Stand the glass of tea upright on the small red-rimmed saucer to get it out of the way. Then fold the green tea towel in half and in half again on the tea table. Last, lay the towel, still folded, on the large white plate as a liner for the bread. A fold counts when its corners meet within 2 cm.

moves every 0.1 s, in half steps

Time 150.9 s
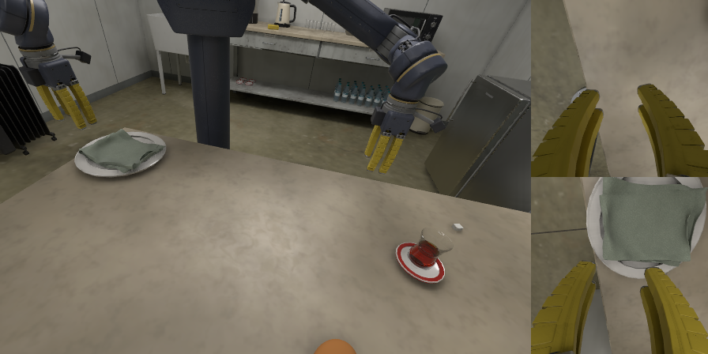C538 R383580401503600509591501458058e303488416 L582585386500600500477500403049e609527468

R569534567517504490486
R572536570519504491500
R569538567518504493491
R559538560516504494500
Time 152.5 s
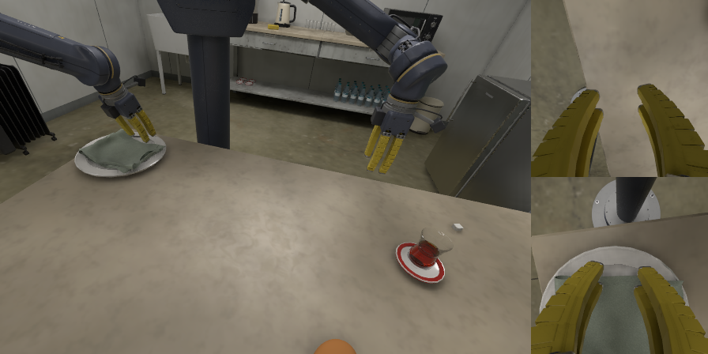C538 R408602428514594532589502455043e321512399 L582585386500600500477500403049e609527468

R498514504506500496500
R499516502
R500516500502500501500
R500514500
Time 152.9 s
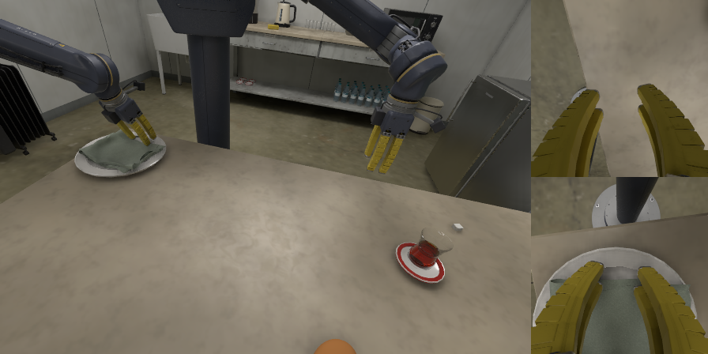C538 R408606428515593534589502455043e321513399 L582585386500600500477500403049e609527468

R500508500
hold
hold
R500502500
R500504500
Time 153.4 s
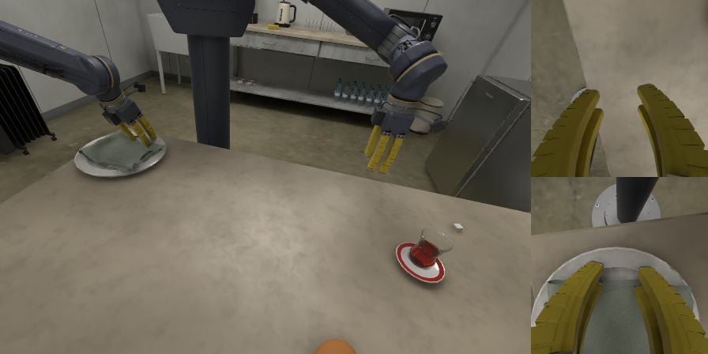C538 R408607428515593534589502455043e322514399 L582585386500600500477500403049e609527468

hold
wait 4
R500502500
R500504500
R500504500500500500497
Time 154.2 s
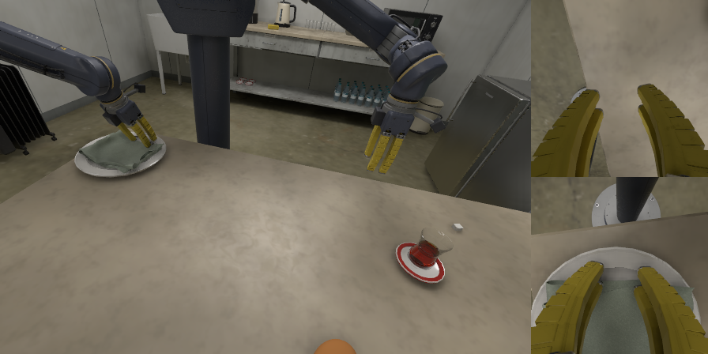C538 R408607428515593534589502455043e322514399 L582585386500600500477500403049e609527468

R498502499500500500508
hold
R500502500
hold
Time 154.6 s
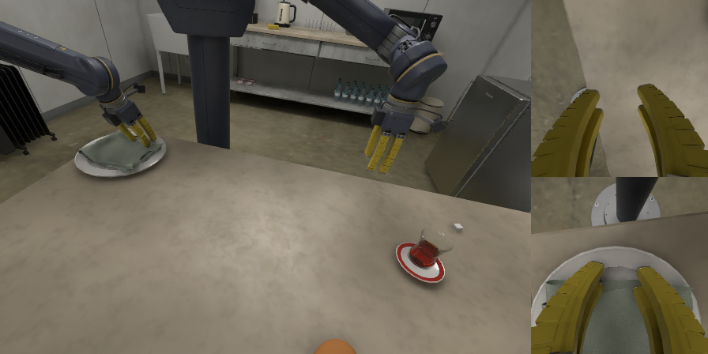C538 R407607428515593534589502455042e322514400 L582585386500600500477500403049e609527468

hold
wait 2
R500504500
hold
hold
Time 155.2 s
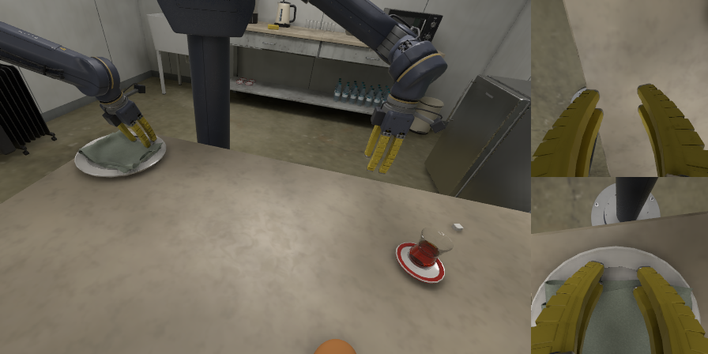C538 R408607428515593534589502455042e322514400 L582585386500600500477500403049e609527468

R500500500500500500500
hold
hold
hold
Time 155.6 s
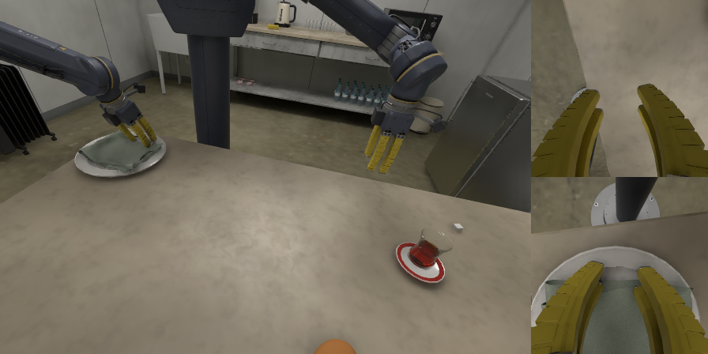C538 R408607428516593534589501455042e321514400 L582585386500600500477500403049e609527468

R500500500
hold
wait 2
R500500500500500500506
hold
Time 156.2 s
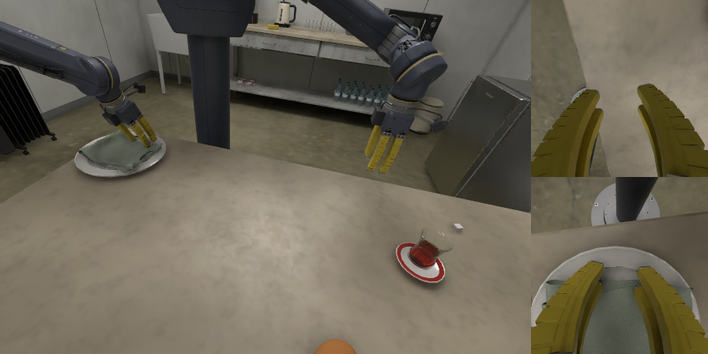C538 R408607428515593534589501455042e321514400 L582585386500600500477500403049e609527468

hold
hold
R500502500500500500506
hold
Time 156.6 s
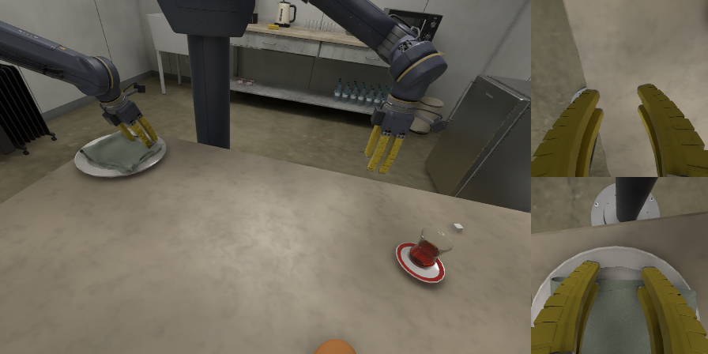C538 R408607428516593534589501455055e321514400 L582585386500600500477500403049e609527468

hold
hold
R499494502
R499488502502500501490
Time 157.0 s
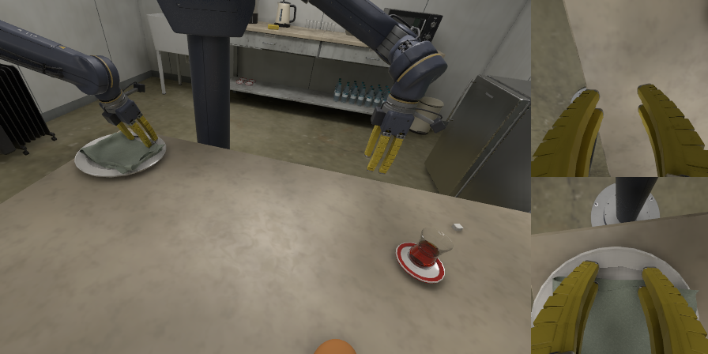C538 R407606428516593534589501455055e321514400 L582585386500600500477500403049e609527468

R497490503499500497474
R493494506497500492500
hold
hold
